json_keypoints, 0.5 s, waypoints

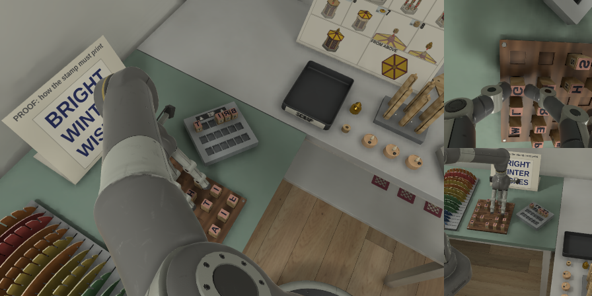R 654 201 38, -6 -3 -100, -88 -48 7, 16, tips 0 -21 175, 30 116 164, 0 18 177, -30 115 164. Camera 310 263 749, 40 -28 -87, -51 -86 5
{"arm": {"points": [661.3, 205.2, 157.5, 670.1, 209.8, 36.5, 638.3, 192.5, 39.0], "thumb": [0.0, -21.3, 175.0], "index": [30.3, 115.8, 163.8], "middle": [0.0, 18.2, 176.7], "ring": [-30.3, 115.2, 164.4]}}

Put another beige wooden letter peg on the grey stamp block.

{"arm": {"points": [664.4, 194.8, 206.1, 666.3, 196.2, 85.6, 649.1, 183.5, 87.1], "thumb": [0.0, -9.2, 171.0], "index": [30.3, 100.4, 173.8], "middle": [0.0, 0.3, 169.7], "ring": [-30.3, 100.2, 174.0]}}
